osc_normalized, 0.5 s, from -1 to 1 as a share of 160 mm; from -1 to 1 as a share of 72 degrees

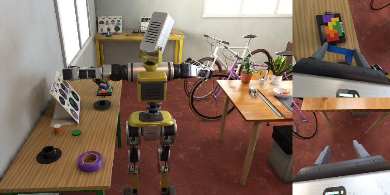R 546 -491 115, 16 -57 -81, -96 -27 0, 72. L 436 350 125, 54 -25 -81, -42 -91 0, 80. Base. Camera -1432 131 951, 89 -6 -45, -7 -100 0

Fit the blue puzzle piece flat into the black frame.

[0.000, 0.000, 0.000, 0.000, 0.000, 0.000, -0.31, 0.229, 0.098, -0.038, -0.001, 0.004, 0.433, -0.28, 0.000, 0.000, 0.000]
